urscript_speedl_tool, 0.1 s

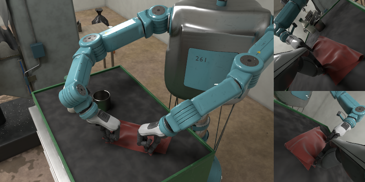R -92 671 595, 0 100 0, 97 0 -24, 0, tips 15 37 125, 17 51 125, 7 43 67. L 42 671 551, -4 99 -10, 91 0 -41, 0, tips 15 -40 125, 16 -54 126, 7 -43 71. Camera 687, 0 61 80, 100 0 0

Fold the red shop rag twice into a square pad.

speedl(in_tool([0.004, -0.002, -0.034, 0.01, -0.08, 0.01]), a=5) # right
rq_move(255) # right
set_thumb([0.000, 0.000, 0.000]) # right
set_index([0.000, 0.000, 0.000]) # right
set_middle([0.000, 0.000, -0.018]) # right
speedl(in_tool([-0.002, -0.004, -0.035, -0.01, -0.05, 0.01]), a=5) # left
rq_move(255) # left
set_thumb([0.000, 0.000, 0.000]) # left
set_index([0.000, 0.000, 0.000]) # left
set_middle([0.000, 0.000, 0.000]) # left
